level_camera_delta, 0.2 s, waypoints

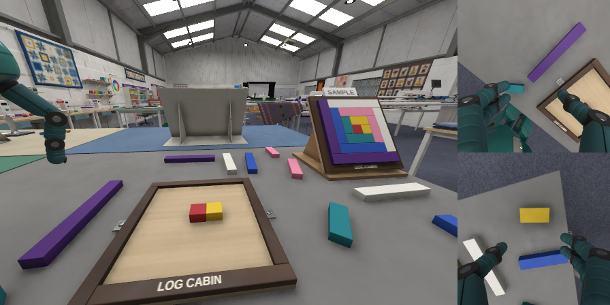R 465 147 178, 0 100 0, -9 0 -100, 85, tips 0 -52 146, 12 51 147, -12 51 147. L -272 72 164, -1 100 1, 66 0 75, 75, tips 0 47 145, 12 -45 146, -12 -45 146. Base. Camera 217, 0 33 94, 100 0 0

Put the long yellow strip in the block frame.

R527512494500502500501t500500500i500500500m500500500 L500500500500500500501t500500500i500500500m500500500
